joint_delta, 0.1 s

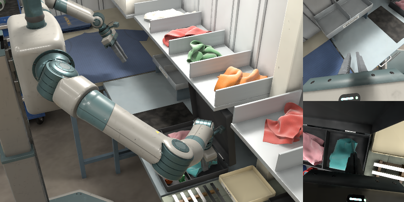R joints 60 51 -90 97 66 -57 50, 596 -287 33, 17 16 -97, 3 -99 -16, 3. L joints 87 90 -116 110 86 -33 -12, 499 517 161, 43 -25 -86, -50 -87 0, 22. Torso joints 784. Base. Camera 7 -1286 1191, 28 77 -58, 94 -35 -2

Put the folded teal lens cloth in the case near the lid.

R496497498494487501508497 B500500500
